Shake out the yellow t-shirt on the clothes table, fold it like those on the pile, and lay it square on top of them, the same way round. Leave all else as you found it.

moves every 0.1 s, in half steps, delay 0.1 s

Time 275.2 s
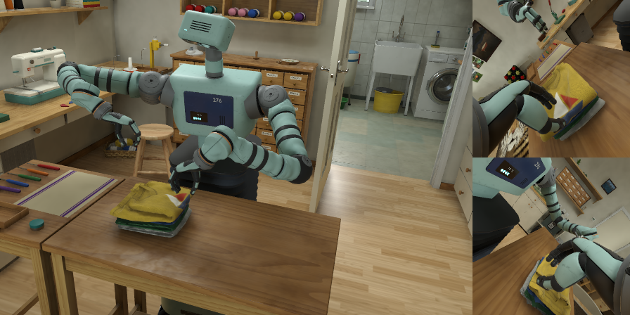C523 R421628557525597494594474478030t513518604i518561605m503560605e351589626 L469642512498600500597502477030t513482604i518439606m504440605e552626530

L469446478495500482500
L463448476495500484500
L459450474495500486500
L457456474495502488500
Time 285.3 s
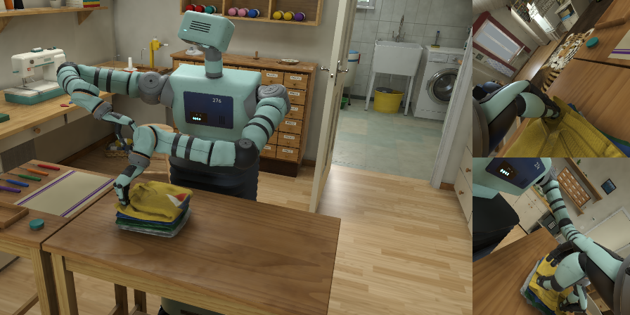C523 R420628557525597494594474478030t513518604i518561605m503560605e351589625 L426656512498600496545505589000t511462605i517459605m503462606e513621532

L505500512
hold
hold
L504500502
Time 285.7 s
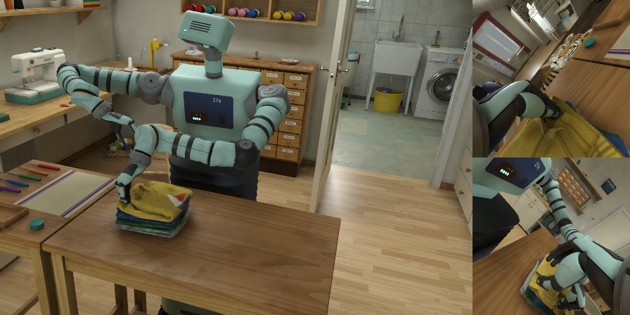C523 R420628557525597494594474478030t513518604i518561605m503560605e351589625 L426656514498600496545505589000t511462605i517459605m503462606e513622532

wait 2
L504496502
L504490502498502500500
L504484502
L504478502
L504472502
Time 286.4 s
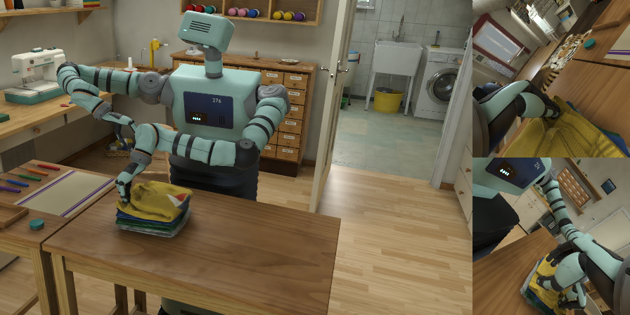C523 R420628557525597494594474478030t513518604i518561605m503560605e351589625 L427654514498600495545505589000t510462605i517459605m503462606e513621532

L502472502
L502482502
hold
Lt502501499i501499500m501497499
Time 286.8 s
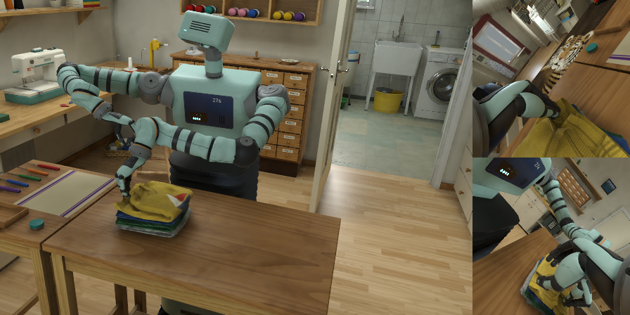C523 R420628557525597494594474478030t513518604i518561605m503560605e351589625 L427650514498600495545505589000t510462605i517459605m503462606e513619532

hold
hold
Lm500499500
Lt501497499i501500500
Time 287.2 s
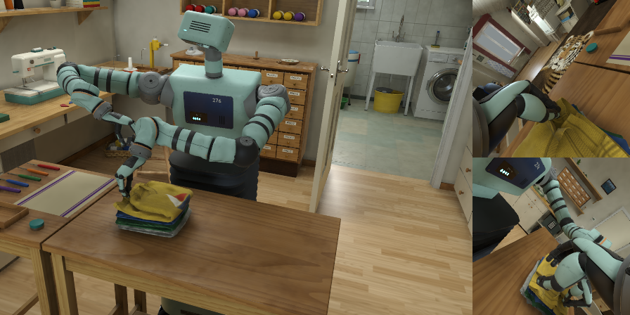C523 R420628557525597494594474478030t513518604i518561605m503560605e351589625 L427650514498600495545505589000t511465604i518459605m503459605e513619532

Li501500500
Lt501497499i500499500
R504498500 Lt501503500i501494501m500494501
R506500498 L504494500500502500500t501513500i501485502m499488501
R508502496 L504494500500506500500t501518500i501480501m500484501
R508502496 L502494500502508500500i500482501m500487500
